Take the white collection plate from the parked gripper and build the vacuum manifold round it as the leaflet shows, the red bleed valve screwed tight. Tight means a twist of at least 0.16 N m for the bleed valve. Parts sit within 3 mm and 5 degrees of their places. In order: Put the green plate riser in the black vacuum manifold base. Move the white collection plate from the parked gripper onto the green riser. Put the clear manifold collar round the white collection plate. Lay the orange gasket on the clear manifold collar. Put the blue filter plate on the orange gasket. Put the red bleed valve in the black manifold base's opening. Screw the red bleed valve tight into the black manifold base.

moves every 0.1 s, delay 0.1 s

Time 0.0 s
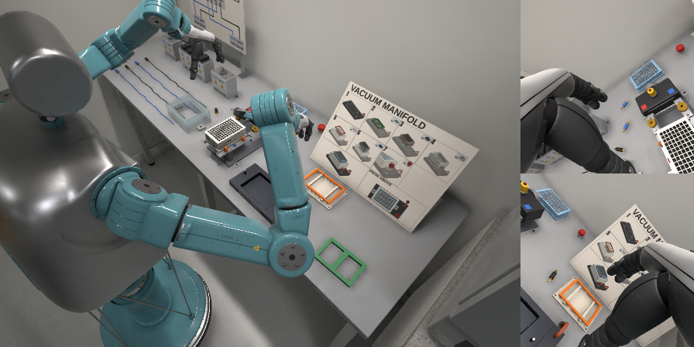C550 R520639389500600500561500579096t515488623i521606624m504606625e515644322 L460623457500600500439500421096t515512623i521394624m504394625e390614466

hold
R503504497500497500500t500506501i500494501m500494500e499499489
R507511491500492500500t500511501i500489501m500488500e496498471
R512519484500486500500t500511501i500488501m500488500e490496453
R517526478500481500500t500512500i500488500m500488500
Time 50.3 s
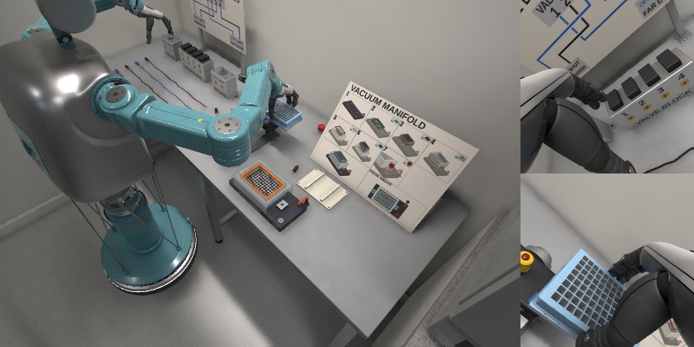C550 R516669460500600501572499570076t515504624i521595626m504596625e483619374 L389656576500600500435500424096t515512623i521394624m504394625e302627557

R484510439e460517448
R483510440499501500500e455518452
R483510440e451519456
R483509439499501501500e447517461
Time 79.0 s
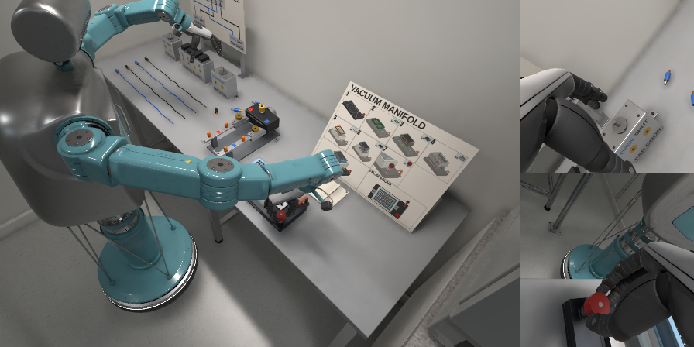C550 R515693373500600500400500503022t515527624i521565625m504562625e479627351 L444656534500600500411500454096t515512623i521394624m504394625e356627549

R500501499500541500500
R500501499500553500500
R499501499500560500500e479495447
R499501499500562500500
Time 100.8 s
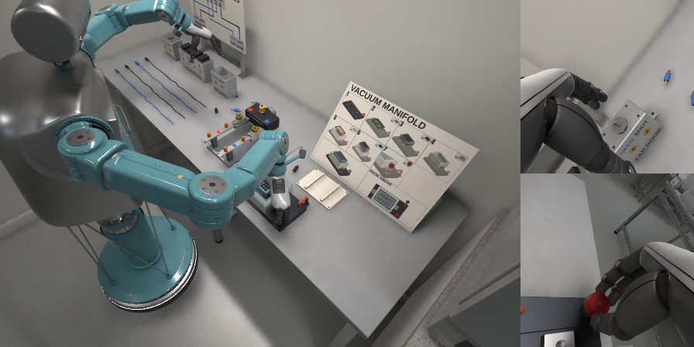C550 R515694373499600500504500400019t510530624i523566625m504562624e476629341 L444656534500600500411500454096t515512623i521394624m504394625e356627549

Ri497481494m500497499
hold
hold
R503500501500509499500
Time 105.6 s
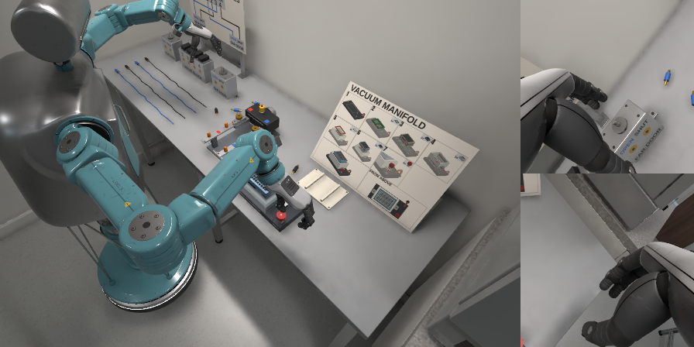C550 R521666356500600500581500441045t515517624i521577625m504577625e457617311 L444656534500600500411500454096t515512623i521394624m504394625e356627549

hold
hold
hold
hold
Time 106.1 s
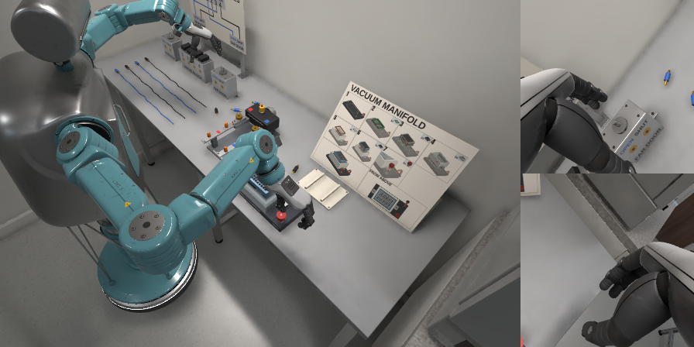C550 R521666356500600500581500441045t515517624i521577625m504577625e457617312 L444656534500600500411500454096t515512623i521394624m504394625e356627549

done
